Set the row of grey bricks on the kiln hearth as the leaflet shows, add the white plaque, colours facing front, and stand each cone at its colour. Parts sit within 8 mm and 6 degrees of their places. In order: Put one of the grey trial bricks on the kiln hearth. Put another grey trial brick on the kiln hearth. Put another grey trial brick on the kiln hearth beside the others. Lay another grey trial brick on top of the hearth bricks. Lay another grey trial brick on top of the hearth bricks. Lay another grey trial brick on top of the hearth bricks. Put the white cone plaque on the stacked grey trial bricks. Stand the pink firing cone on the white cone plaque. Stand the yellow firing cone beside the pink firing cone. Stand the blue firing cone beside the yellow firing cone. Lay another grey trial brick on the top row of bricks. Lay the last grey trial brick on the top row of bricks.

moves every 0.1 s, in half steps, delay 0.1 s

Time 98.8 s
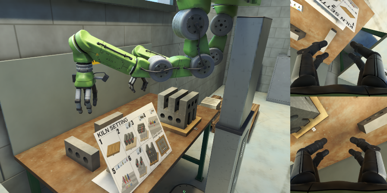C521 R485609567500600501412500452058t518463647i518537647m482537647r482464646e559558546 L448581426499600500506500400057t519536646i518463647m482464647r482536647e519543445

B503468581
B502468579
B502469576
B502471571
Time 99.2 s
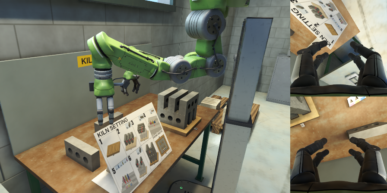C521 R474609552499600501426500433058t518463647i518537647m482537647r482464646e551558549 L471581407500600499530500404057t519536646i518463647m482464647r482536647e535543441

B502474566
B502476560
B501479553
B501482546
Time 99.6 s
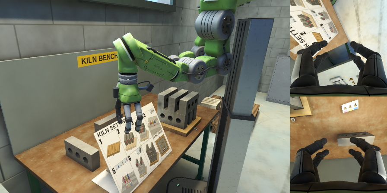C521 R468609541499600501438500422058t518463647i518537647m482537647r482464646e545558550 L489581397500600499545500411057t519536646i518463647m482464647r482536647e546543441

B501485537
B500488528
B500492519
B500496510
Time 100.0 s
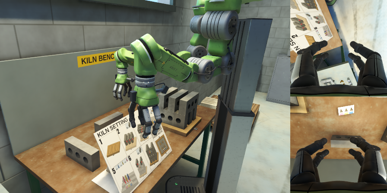C521 R466609533499600500446500416058t518463647i518537647m482537647r482464646e541558551 L502581392500600499554499416057t519536646i518463647m482464647r482536647e554543442

hold
hold
hold
hold
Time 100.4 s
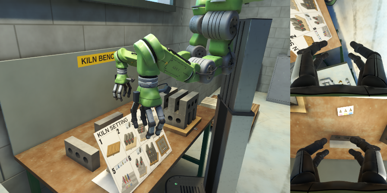C521 R466609532499600500447500415058t518463647i518537647m482537647r482464646e541558551 L503581391500600499555500416057t519536646i518463647m482464647r482536647e555543442

hold
R504502501500498500500t500501500i500499500
R510518493500486500500
R516536483500470500500
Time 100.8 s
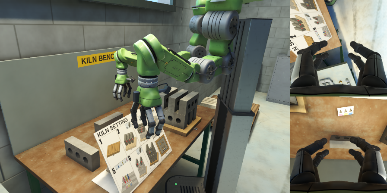C521 R466610531499600500451500413057t518464647i518537647m482537647r482464646e541559550 L503581391500600499555499416057t519536646i518463647m482464647r482536647e555543442

R523558473500446500500
R528570465499426502500
R530572467499416502500
R531568468500414500500
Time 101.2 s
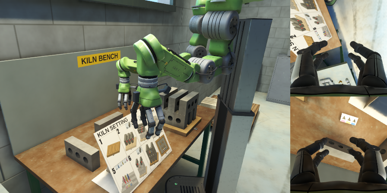C521 R472625524499600500498500400056t518464647i518536647m482536647r482464646e546566549 L503581391500600499555499416057t519536646i518463647m482464647r482536647e555543442

R529564469500414500500
R526564468499412502500
R528566467499412502500
R530570467498416501500
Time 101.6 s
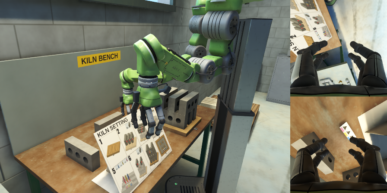C521 R477637518499600499552500414056t518464647i518536647m482536647r482464646e548570547 L503581391500600499555499416057t519536646i518463647m482464647r482536647e555543442

R529564469500428500500
R525556472501442502500
R517538481499462502500
R514524490498480501500
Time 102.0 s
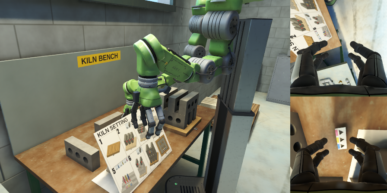C521 R483650512500600500586500449056t518464647i518536647m482536647r482464646e550573545 L503581391500600499555499416057t519536646i518463647m482464647r482536647e555543442

R509512495498490501500
R507506496
hold
hold
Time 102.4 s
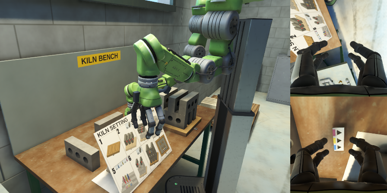C521 R484653510500600499589500455056t518464647i518536647m482536647r482464646e551573544 L503581391500600499555499416057t519536646i518463647m482464647r482536647e555543442

hold
R502520499e490482494
R503544497
R501552496
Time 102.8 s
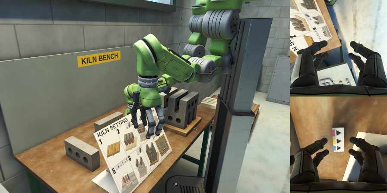C521 R484656510500600499589500455056t518464647i518536647m482536647r482464646e550572544 L503581391500600499555499416057t519536646i518463647m482464647r482536647e555543442

R501548498
R500532500
R504522501
R502512501
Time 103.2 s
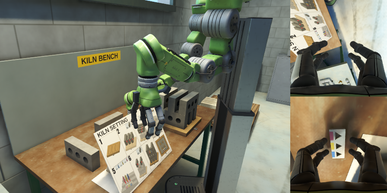C521 R484666509500600499589500455056t518464647i518536647m482536647r482464646e546570541 L503581391500600499555499416057t519536646i518463647m482464647r482536647e556543442

R503508503501500502500
hold
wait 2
Rt500506500i500494500m500494500r500505501
Rt500512500i500489500m500489500r500511501
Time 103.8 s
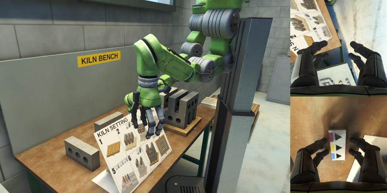C521 R484667509499600499589500455056t518464647i518536647m482536647r482464646e546570541 L503581391500600499555499416057t519536646i518463647m482464647r482536647e556543442

Rt500512500i500488500m500488500r500512500
Rt500506500i500494500m500495500r500506500
Rt500499500i500495500m500495500r500506500
Rt501508497i500489496m500490497r500510497
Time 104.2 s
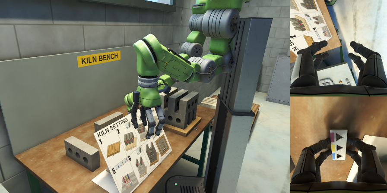C521 R484667509499600499589500455036t518475647i518527647m482526647r482474647e546570541 L503581391500600499555499416057t519536646i518463647m482464647r482536647e556543442

Rt501522492i500471488m500472489r500528489
Rt500533485i500458477m500458478r500543477
R502492499t500533483i500456475m500457476r500544475
R502484499t500531485i500457477m500458478r500542477
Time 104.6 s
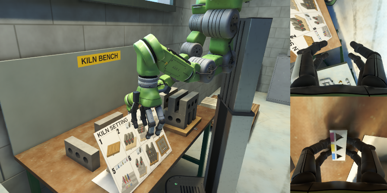C521 R484667509499600499589500455031t519477646i518524646m482524646r482476646e546570541 L503581391500600499555499416057t519536646i518463647m482464647r482536647e556543442

R502470501t500529486i500459478m500460479r500539479
R503458503t500528487i500460479m500461480r500538480
R502456501i500460480r500538481
R502466501m500461481
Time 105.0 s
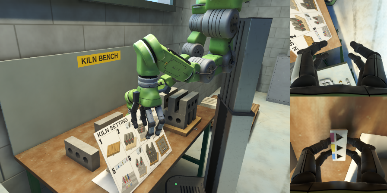C521 R484661509499600499589501455031t519478646i518525646m482524646r482477646e548571543 L503581391500600499555499416057t519536646i518463647m482464647r482536647e556543442

R502478501
R502486501
R500492500
Rt500527488i500461481m500462481r500537481
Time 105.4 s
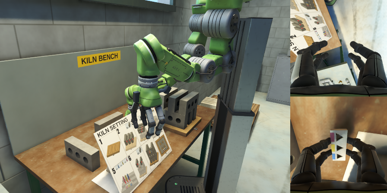C521 R484656509499600499589501455031t519478646i518525646m482524646r482477646e550571543 L503581391500600499555499416057t519536646i518463647m482464647r482536647e555543442

hold
hold
R502474501
R502448501
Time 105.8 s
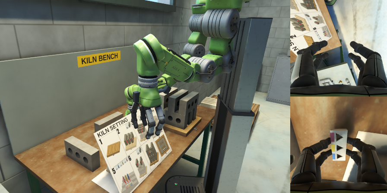C521 R484654509499600499589500455031t519477646i518525646m482524646r482477646e550571544 L503581391500600499555499416057t519536646i518463647m482464647r482536647e556543442

R502422499
R502406499
R504394499
R506388500
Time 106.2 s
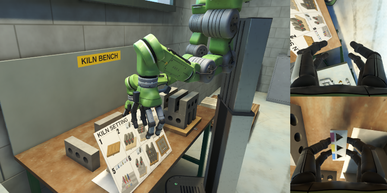C521 R485635509498600499589501455031t519477646i518525646m482524646r482477646e553569545 L503581391500600499555499416057t519536646i518463647m482464647r482536647e556543442

R506388498499506498500e495478497
R507388496499514498500e492478494
R518392489499526498500e493466491
R527394480501538498500
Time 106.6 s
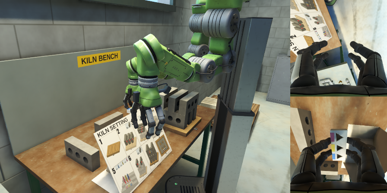C521 R487612507498600498584501446031t519477646i518525646m482524646r482477646e553564544 L503581391500600499555500416057t519536646i518463647m482464647r482536647e556542442

R543404467501548498500
R556416457499556498500
R570436445499560498500e526444488
R575454435499560498500e529448485
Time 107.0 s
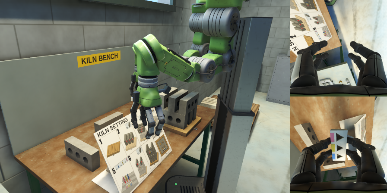C521 R495596500497600499562501421031t519477646i518525646m482524646r482477646e556557543 L503581391500600499555500416057t519536646i518463647m482464647r482536647e556542442

R578482430499562498500
R577508428499564498500
R573532427499562498500i501461481m501462481r501537482
R565546429499558498500
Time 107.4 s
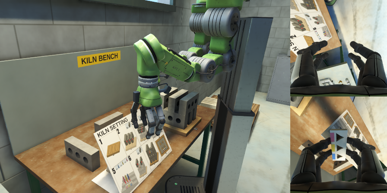C521 R513595482498600501515501401031t519477646i518525646m482524646r482477646e564549539 L503581391500600499555499416057t519536646i518463647m482464647r482536647e555542442

R555562437498552499500
R545572446498548501500
R533572462498538501500
R524564474498526501500
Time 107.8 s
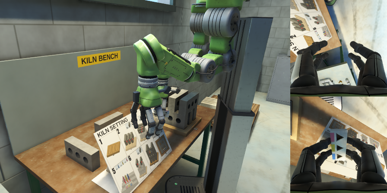C521 R521608471498600502483501402031t519477646i518525646m482524646r482477646e565552535 L503581391500600499555499416057t519536646i518463647m482464647r482536647e556542442

R515546487496514501500
R507530496
R504516501
R504506501
